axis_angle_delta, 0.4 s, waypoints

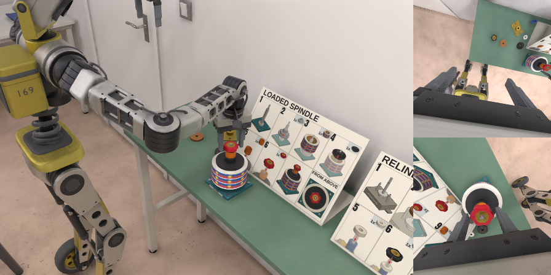R 409 -455 171, 0 0 -100, -93 36 0, 59. L 404 -12 471, 0 0 -100, 0 -100 0, 110. Base. Camera -264 -1153 893, 51 63 -58, 78 -63 0

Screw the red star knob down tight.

right position: 0.0 0.0 0.0; rotation: 0.00 0.00 1.00 20.4
left position: 0.0 0.0 0.0
